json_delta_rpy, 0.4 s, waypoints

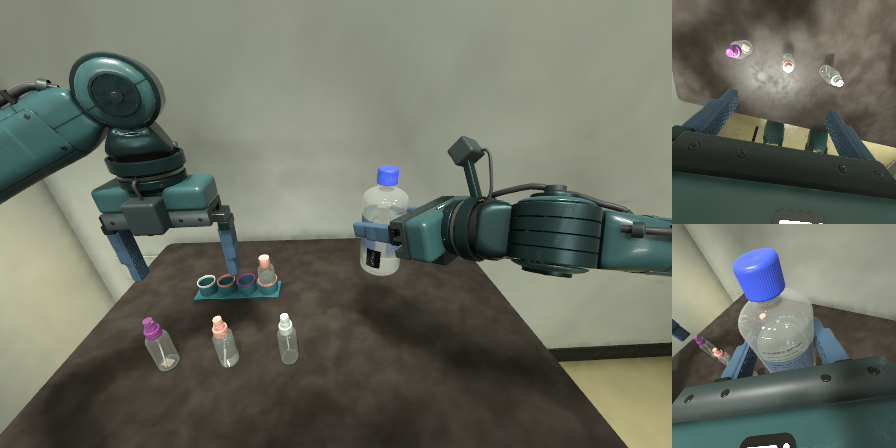R 461 -104 267, 77 53 -35, 57 -82 1, 63. L 411 166 238, 0 0 -100, 0 -100 0, 110. Base. Head -5 30. Camera 121 -8 463, 86 -8 -50, -9 -100 0

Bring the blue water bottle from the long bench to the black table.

{"right": {"position": {"x": -1.4, "y": -0.1, "z": 1.3}, "rotation": {"roll": 0.1, "pitch": -0.2, "yaw": -0.5}, "grip": 0.49}, "left": {"position": {"x": -1.4, "y": -0.1, "z": 0.8}, "rotation": {"roll": 0.0, "pitch": -0.2, "yaw": 0.0}}, "base": {"forward": 8.9, "left": 2.9, "turn_left": 0.0}, "head": {"pan": 0.0, "tilt": 0.3}}
